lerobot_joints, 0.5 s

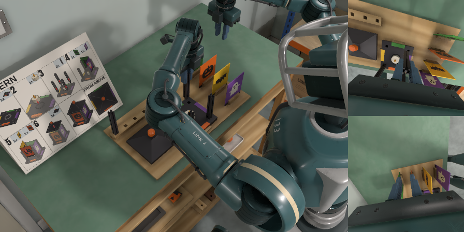R joints 100 41 -91 74 -84 98 -57, 553 -276 191, 0 0 -100, -100 1 0, 22. L joints 99 1 -92 64 -81 92 -117, 511 -44 163, 1 0 -100, -1 -100 0, 16. Torso joints 355. Base. Camera -59 594 1050, 43 -44 -79, -72 -70 -1
{"right_j1.pos": 100.4, "right_j2.pos": 41.4, "right_j3.pos": -90.6, "right_j4.pos": 73.5, "right_j5.pos": -84.4, "right_j6.pos": 98.0, "right_j7.pos": -57.1, "right_grip.pos": 20, "left_j1.pos": 98.9, "left_j2.pos": 1.1, "left_j3.pos": -92.3, "left_j4.pos": 64.2, "left_j5.pos": -81.3, "left_j6.pos": 91.7, "left_j7.pos": -117.4, "left_grip.pos": 14, "t1.pos": 355.1, "forward.pos": 0.0, "left.pos": 0.0, "turn_left.pos": 0.0}

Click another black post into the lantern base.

{"right_j1.pos": 100.3, "right_j2.pos": 41.4, "right_j3.pos": -90.6, "right_j4.pos": 73.5, "right_j5.pos": -84.4, "right_j6.pos": 98.0, "right_j7.pos": -57.1, "right_grip.pos": 20, "left_j1.pos": 96.9, "left_j2.pos": -0.3, "left_j3.pos": -93.3, "left_j4.pos": 64.4, "left_j5.pos": -82.6, "left_j6.pos": 89.6, "left_j7.pos": -116.0, "left_grip.pos": 0, "t1.pos": 355.1, "forward.pos": -0.1, "left.pos": 0.2, "turn_left.pos": 0.0}
